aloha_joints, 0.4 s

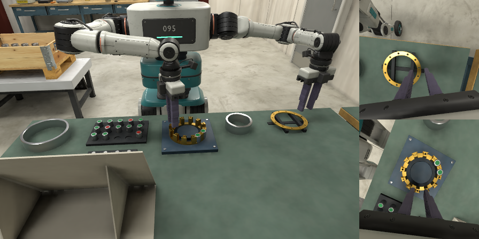R joints 97 13 -97 102 -85 82 -22, 385 7 946, 1 1 -100, 94 35 1, 29. L joints 122 110 -116 110 82 -98 19, 277 546 928, 0 0 -100, -28 96 -1, 34. Torso joints 378. Base. Camera 1078 24 1405, -84 1 -55, 2 100 -2
[2.126, 1.922, -2.018, 1.928, 1.431, -1.706, 0.324, 0.27, 1.700, 0.231, -1.699, 1.786, -1.476, 1.439, -0.383, 0.22, 0.378, 0.000, 0.000, 0.000]

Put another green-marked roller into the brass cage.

[2.123, 1.923, -2.029, 1.928, 1.425, -1.694, 0.324, 0.27, 1.715, 0.479, -1.740, 2.052, -1.502, 1.417, -0.184, 0.22, 0.383, 0.000, 0.000, 0.000]
